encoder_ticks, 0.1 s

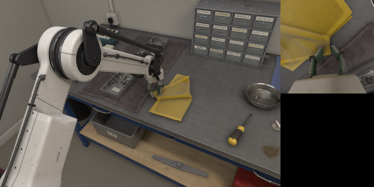R joints -5 53 130 0 90 -48, 802 72 918, 0 0 -100, -81 59 0, 29. Torso joints 385. Camera 136 -323 1671, 58 43 -69, 50 -86 -11
1988,2650,3522,2050,3071,1497,29,385

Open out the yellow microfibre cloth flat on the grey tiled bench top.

1988,2657,3526,2050,3072,1492,19,385
